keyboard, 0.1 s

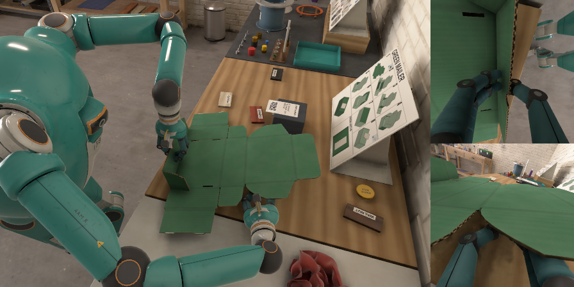R 133 701 531, 4 24 97, 95 -30 4, 0, tips 0 -2 142, 12 0 145, -12 0 145. L -120 685 654, 0 100 0, -99 0 16, 0, tips 0 8 146, 12 -8 146, -12 -6 145. Base. Camera 742, 1 70 72, 100 -1 0

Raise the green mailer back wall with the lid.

L> f2
